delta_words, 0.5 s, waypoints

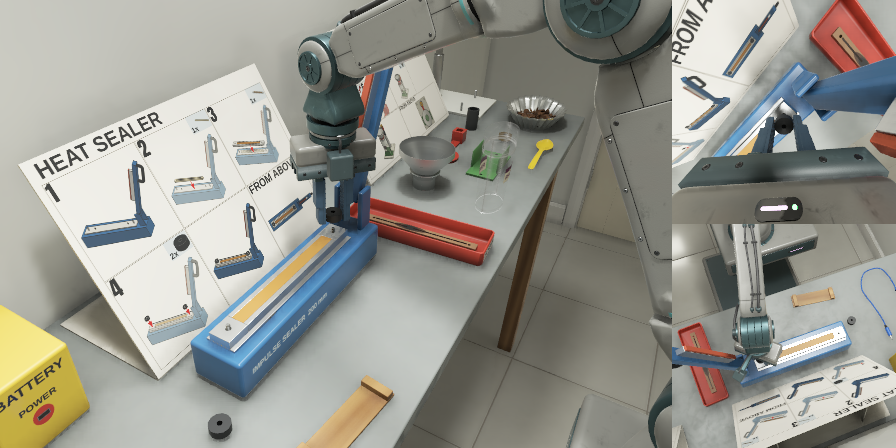R -4 432 679, 0 100 0, 96 0 29, 26. Camera 544, 0 55 83, 100 0 0

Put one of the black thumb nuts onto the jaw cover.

R down 13 close 10
